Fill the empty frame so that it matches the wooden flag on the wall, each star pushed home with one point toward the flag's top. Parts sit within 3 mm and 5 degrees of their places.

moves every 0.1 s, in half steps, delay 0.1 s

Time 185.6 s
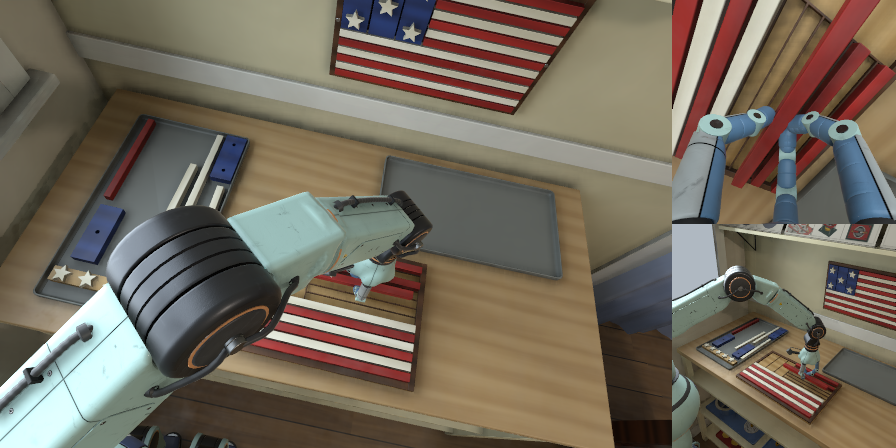C562 R531687316492600499518503598010t500482646i506508642m493508642e479575274

R514516493
R506508499
hold
R500500500t500517492i491489493m508490494
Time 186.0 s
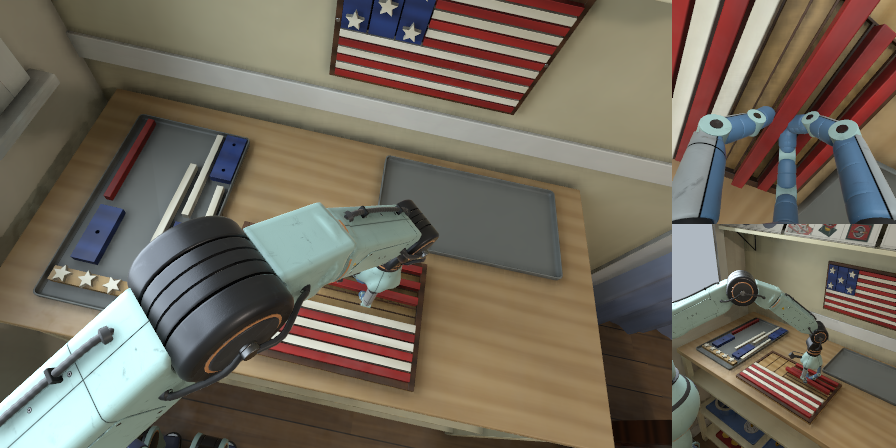C562 R533690315492600499520503598010t500482646i506508642m493508642e481578273

hold
hold
R500502500498500499500
R500506500
R499506502496502499500
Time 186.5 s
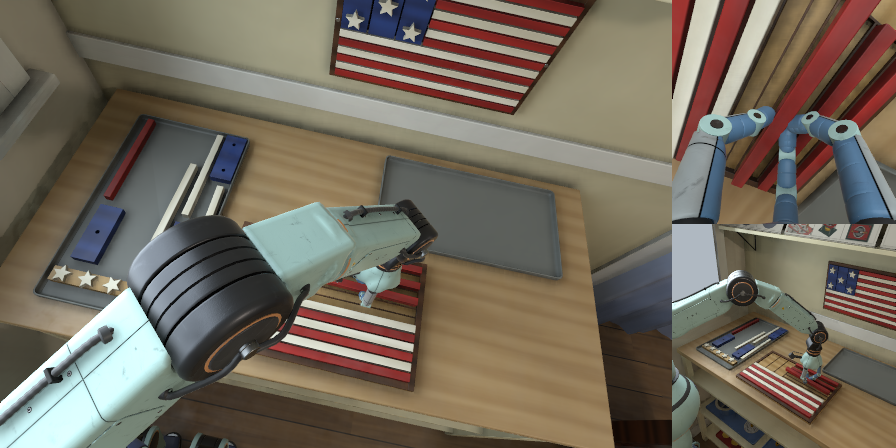C562 R533691315492600498520504598010t500482646i506508643m493508642e481578274

Rt500516492i492489493m507491494
R500502500497500501500
hold
hold
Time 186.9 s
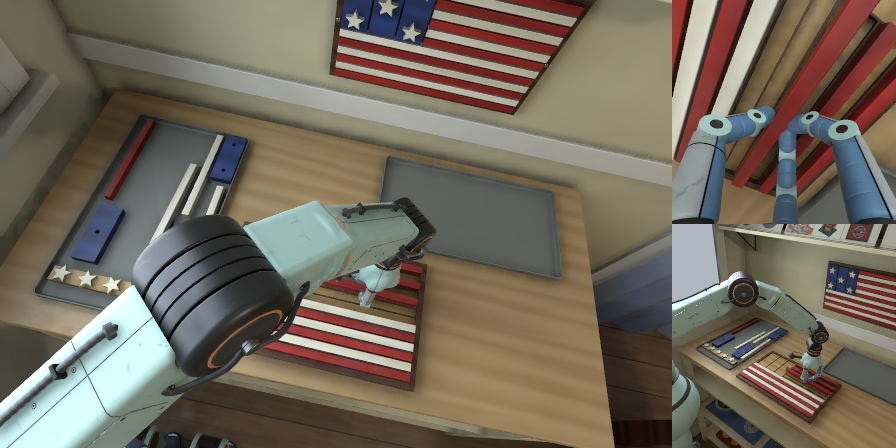C562 R533691315492600496520506598010t500482646i506508643m494508642e481580274

hold
R499500502
hold
R501502503
R502504501
R500506500
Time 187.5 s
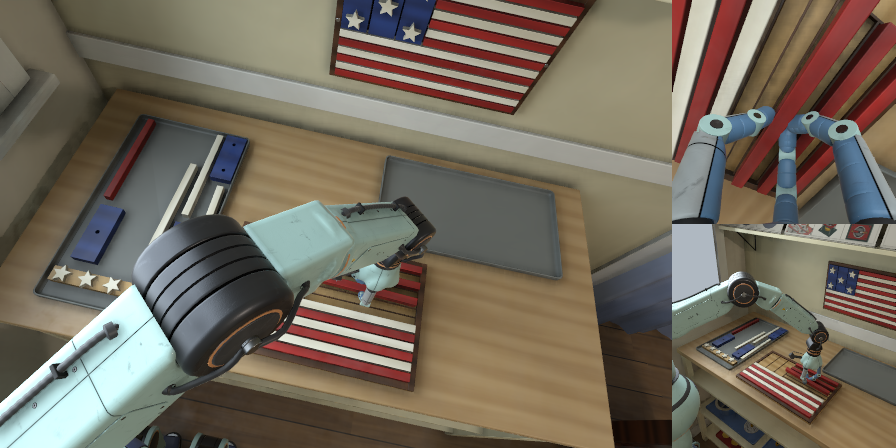C562 R533691315492600496520506598010t500482646i506508643m494508642e481580275

R500504500
R500502500
hold
hold
R501500498498498499500
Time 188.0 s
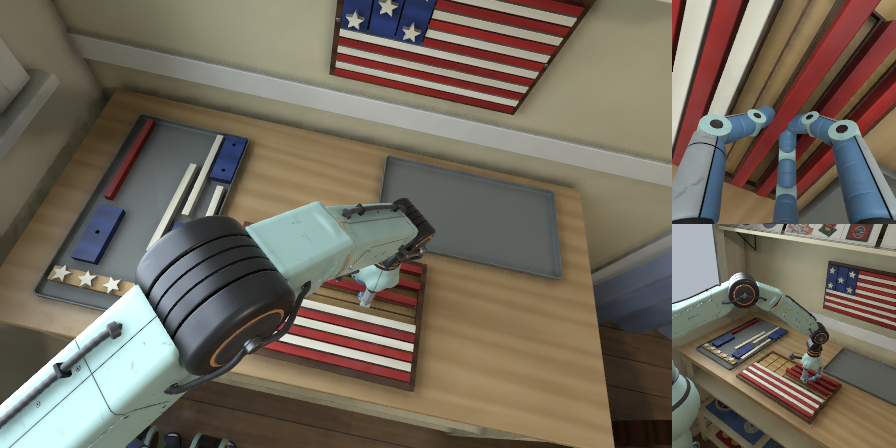C562 R533692315492600496520506598010t500482646i506508643m493508642e481580275

R504502498
R504502498499500497500
R503502499499500497500
R502502501499500497500
